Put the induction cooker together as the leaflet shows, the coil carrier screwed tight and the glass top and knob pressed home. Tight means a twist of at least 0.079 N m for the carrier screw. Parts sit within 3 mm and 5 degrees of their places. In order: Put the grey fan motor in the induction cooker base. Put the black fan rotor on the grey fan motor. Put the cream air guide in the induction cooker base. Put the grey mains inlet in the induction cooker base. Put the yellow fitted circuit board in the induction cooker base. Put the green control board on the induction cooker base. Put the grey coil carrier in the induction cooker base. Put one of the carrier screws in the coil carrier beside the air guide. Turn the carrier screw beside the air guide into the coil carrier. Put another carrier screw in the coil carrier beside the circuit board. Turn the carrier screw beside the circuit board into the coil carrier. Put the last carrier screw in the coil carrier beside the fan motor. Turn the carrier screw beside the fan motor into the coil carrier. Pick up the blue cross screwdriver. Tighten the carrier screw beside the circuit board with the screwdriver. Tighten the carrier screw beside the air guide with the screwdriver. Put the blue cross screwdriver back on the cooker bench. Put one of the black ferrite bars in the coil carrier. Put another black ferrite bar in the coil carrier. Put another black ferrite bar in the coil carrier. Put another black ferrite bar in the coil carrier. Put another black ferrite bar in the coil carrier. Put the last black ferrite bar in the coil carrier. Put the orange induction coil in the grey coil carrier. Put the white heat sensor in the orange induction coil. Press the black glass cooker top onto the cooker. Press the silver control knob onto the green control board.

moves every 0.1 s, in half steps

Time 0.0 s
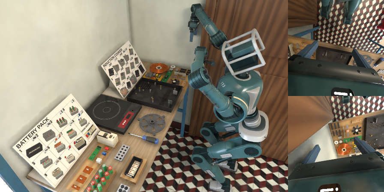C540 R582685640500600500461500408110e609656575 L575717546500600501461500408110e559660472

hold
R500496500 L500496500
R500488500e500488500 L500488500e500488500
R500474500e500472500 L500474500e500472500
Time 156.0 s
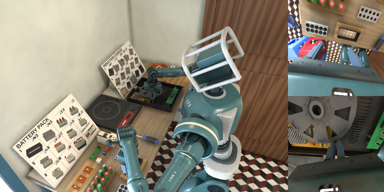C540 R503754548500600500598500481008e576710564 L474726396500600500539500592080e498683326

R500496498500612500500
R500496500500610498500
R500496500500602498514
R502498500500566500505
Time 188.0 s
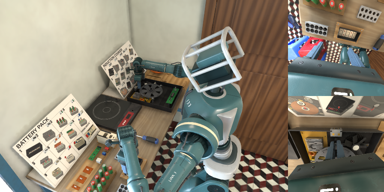C540 R478754580500600499525501597008e550703557 L474726396500600500539500592080e498683326

R500500498500610498500
R500500498498610500500
R500500498500610500500e496516491
R500500498500610498500
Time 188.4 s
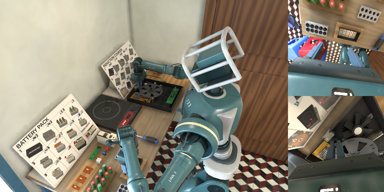C540 R478754580500600499588500547008e549705556 L474726396500600500539500592080e498683326

R500500498500612500500
R500500498500612500500
R500500498498610498500
R500500498498610500500
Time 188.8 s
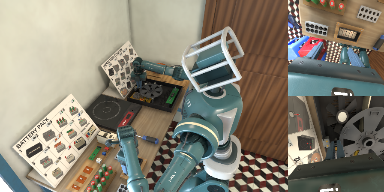C540 R478754580500600499594500466008e548707554 L474726396500600500539500592080e498683326

R500500498500610500500
R500500498500610498500
R500500498500610500500
R500500498500610500500
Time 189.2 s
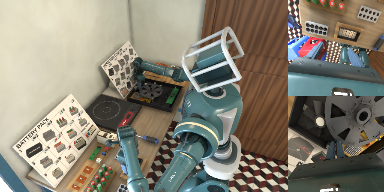C540 R478754580500600499539499408008e548709553 L474726396500600500539500592080e498683326

R500500498500604500515e490514488
R500500500500566500505
R500500502500516500500
R500500502500458500500
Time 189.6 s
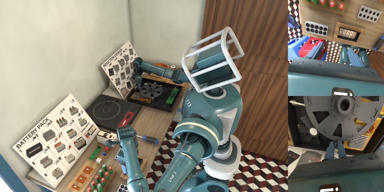C540 R478754580500600499507499400013e547711551 L474726396500600500539500592080e498683326

R500500500500412500500
R500500500500392500500
R500500500500388500500
R500500500500390500500
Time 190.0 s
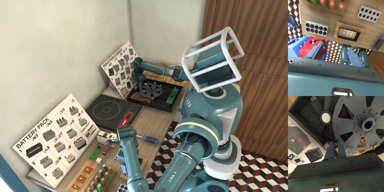C540 R478754580500600499576499435013e548708553 L474726396500600500539500592080e498683326

R500500502498390500500
R500500502498390500500
R500500500500390500500
R498500498500390502500
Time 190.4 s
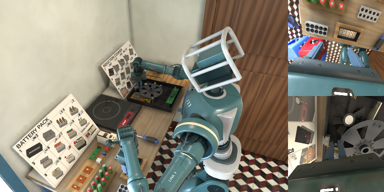C540 R478754580500600499599500513013e548705555 L474726396500600500539500592080e498683326

R500500500500390502500e503496506
R500500500500388500500
R500500500500390500500
R500500500500390502500
